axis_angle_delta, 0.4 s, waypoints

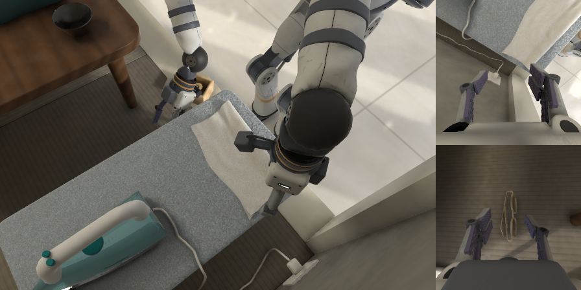R 558 -29 83, 61 9 -79, 3 -100 -9, 66. L 525 355 368, 0 0 -100, -85 -53 0, 80. Camera 725 422 879, -30 -34 -89, -80 60 4

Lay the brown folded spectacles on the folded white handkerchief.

right position: 0.4 0.6 -4.2; rotation: 0.75 -0.59 -0.31 0.1; gripper: 6.3
left position: 0.0 0.0 0.0; rotation: -0.24 0.96 0.11 0.1
